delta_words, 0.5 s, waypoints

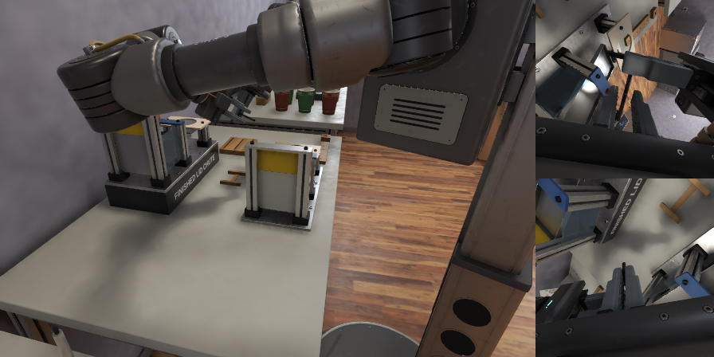R -84 251 863, -48 82 -33, 66 58 48, 4. L -65 246 823, 67 58 47, 47 -82 33, 20. Base. Camera 1301, 0 47 88, 100 -1 0

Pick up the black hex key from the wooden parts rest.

R right 21 up 5 near 22 tipaway 3 ccw 13 tipright 3 close 4 L left 39 up 40 near 50 B500500500
